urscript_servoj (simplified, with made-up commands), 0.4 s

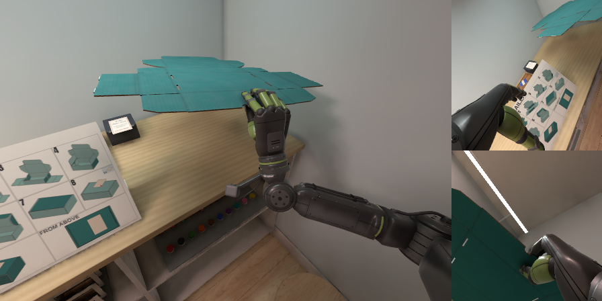R joints 51 41 -69 116 94 65 -64, 515 -98 1194, 93 22 28, -28 -6 96, 0, tips 16 38 124, 22 51 126, 5 50 125, -13 50 121, -28 49 109. L joints 48 110 -4 113 111 -90 20, 300 420 1233, 0 0 -100, -100 0 0, 96, tips 15 12 123, 21 -106 124, 4 -106 125, -13 -107 122, -28 -104 102. Torso joints 410. Base. Head -6 40. Camera 106 -7 1389, 76 -8 -64, -10 -100 0
right: servoj([0.8935, 0.7205, -1.2087, 2.0315, 1.6475, 1.1288, -1.1230])
right: rq_move(255)
right: set_thumb([0.016, 0.038, 0.124])
right: set_index([0.022, 0.051, 0.126])
right: set_middle([0.005, 0.050, 0.125])
right: set_ring([-0.013, 0.050, 0.121])
right: set_little([-0.028, 0.049, 0.109])
left: servoj([0.8446, 1.9199, -0.0671, 1.9686, 1.9423, -1.5638, 0.3531])
left: rq_move(0)
left: set_thumb([0.015, 0.012, 0.123])
left: set_index([0.021, -0.106, 0.124])
left: set_middle([0.004, -0.106, 0.125])
left: set_ring([-0.013, -0.107, 0.122])
left: set_little([-0.028, -0.104, 0.102])
set_torso([0.410])
set_base([0.000, 0.000, 0.0000])
set_head([-0.0980, 0.6982])

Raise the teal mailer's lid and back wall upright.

right: servoj([0.8655, 0.5765, -1.2071, 2.0656, 1.6508, 1.1975, -1.3981])
right: rq_move(254)
right: set_thumb([0.018, 0.070, 0.108])
right: set_index([0.018, 0.030, 0.116])
right: set_middle([0.005, 0.042, 0.121])
right: set_ring([-0.012, 0.049, 0.121])
right: set_little([-0.026, 0.047, 0.108])
left: servoj([0.8459, 1.9198, -0.0681, 1.9688, 1.9424, -1.5638, 0.3530])
set_base([0.000, 0.000, 0.0001])
set_head([-0.0991, 0.6981])
